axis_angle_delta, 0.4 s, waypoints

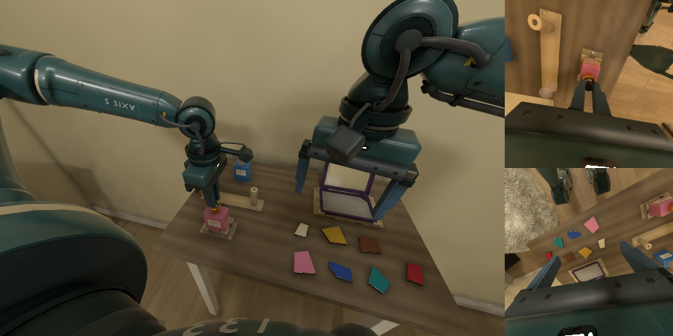R 352 14 1016, 0 0 -100, 0 100 0, 110. L 333 269 900, 0 0 -100, -97 -22 0, 14. Base. Camera 106 40 1230, 71 37 -60, 47 -88 0

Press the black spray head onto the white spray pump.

right position: 0.0 0.0 0.0
left position: 0.0 0.1 -0.7; gripper: 0.6
base: 0.0 0.0 0.0
